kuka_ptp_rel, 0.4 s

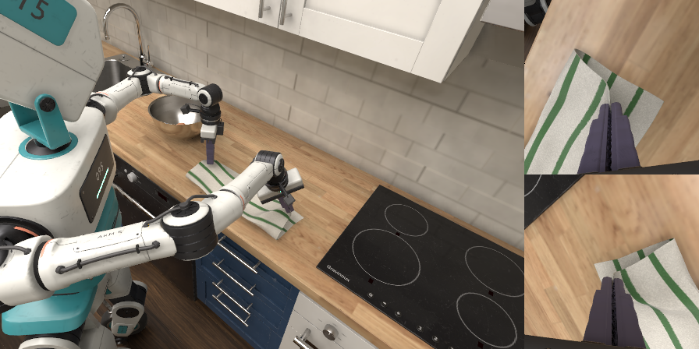R joints 100 -5 -108 55 -85 57 -36, 633 106 84, 39 24 -89, -90 -9 -42, 2. L joints 73 75 -66 116 89 -99 33, 387 359 74, 0 0 -100, 13 99 0, 2. Torso joints 392. Camera 388 -558 795, 16 75 -64, 99 -12 11

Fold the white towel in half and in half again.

R: PTP_REL {A1 4.44, A2 5.72, A3 -0.68, A4 10.43, A5 3.52, A6 5.16, A7 -4.85}
R: GRIP(4.9)
L: PTP_REL {A1 1.11, A2 0.45, A3 1.52, A4 7.86, A5 3.01, A6 -1.92, A7 0.29}
L: GRIP(0.0)
